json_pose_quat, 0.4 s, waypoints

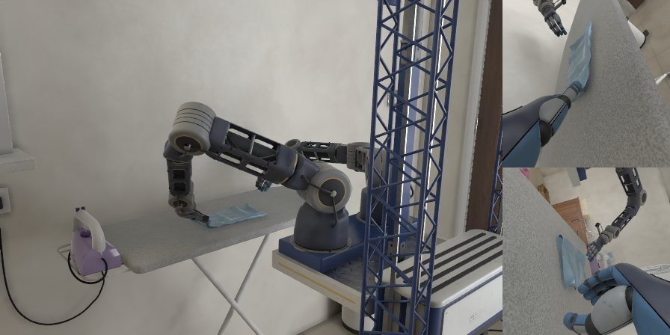R 788 -157 935, 25 48 -84, -46 82 34, 30, tips 13 18 104, 18 60 106, 4 61 105, -10 61 103. L 654 262 893, 21 7 -98, -57 82 -7, 24, tips 47 -87 62, 22 -118 85, 4 -129 85, -15 -121 82. Camera -620 1012 1498, 76 -60 -25, -62 -79 0
{"right": {"position": [0.788, -0.157, 0.935], "rotation": [0.180, -0.201, 0.938, 0.219], "gripper": 0.030, "thumb": [0.013, 0.018, 0.104], "index": [0.018, 0.060, 0.106], "middle": [0.004, 0.061, 0.105], "ring": [-0.010, 0.061, 0.103]}, "left": {"position": [0.654, 0.262, 0.893], "rotation": [0.110, -0.304, 0.946, 0.000], "gripper": 0.024, "thumb": [0.047, -0.087, 0.062], "index": [0.022, -0.118, 0.085], "middle": [0.004, -0.129, 0.085], "ring": [-0.015, -0.121, 0.082]}}

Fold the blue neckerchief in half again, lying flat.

{"right": {"position": [0.789, -0.157, 0.935], "index": [0.018, 0.061, 0.106]}, "left": {"position": [0.666, 0.243, 0.875], "rotation": [0.149, -0.334, 0.931, 0.000], "gripper": 0.023, "index": [0.023, -0.121, 0.081], "middle": [0.004, -0.129, 0.086], "ring": [-0.015, -0.122, 0.082]}}
